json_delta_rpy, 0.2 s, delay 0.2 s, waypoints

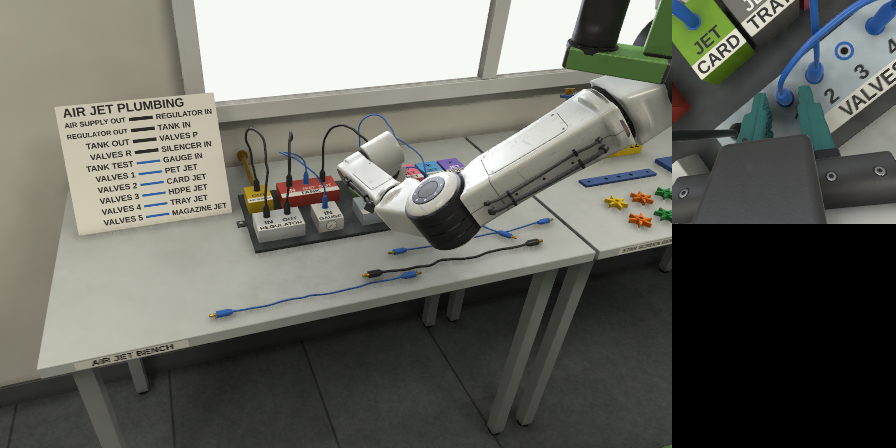R 823 -229 66, 17 -58 -79, -96 -27 0, 27. Base. Camera 419 825 755, 37 -73 -57, -88 -47 2

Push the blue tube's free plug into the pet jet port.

{"arm": {"position": {"x": -19.1, "y": 35.4, "z": 29.9}, "rotation": {"roll": -0.5, "pitch": 0.1, "yaw": -0.1}, "grip": 0.22}, "base": {"forward": 0.3, "left": 0.0, "turn_left": 0.0}}
